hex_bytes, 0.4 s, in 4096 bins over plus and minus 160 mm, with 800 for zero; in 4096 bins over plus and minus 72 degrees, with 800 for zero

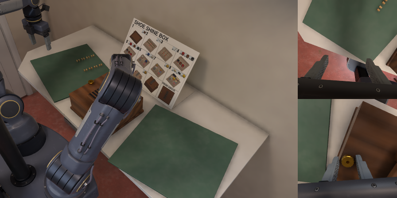R -69 807 758, 0 100 0, -95 0 30, 35. L -465 705 1033, 0 100 0, 90 0 -45, 80. Base. Camera 1825, 4 71 70, 100 -5 0

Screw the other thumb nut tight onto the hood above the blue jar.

8078197FF803802606ADE7FE7FF80080080080044D800800800
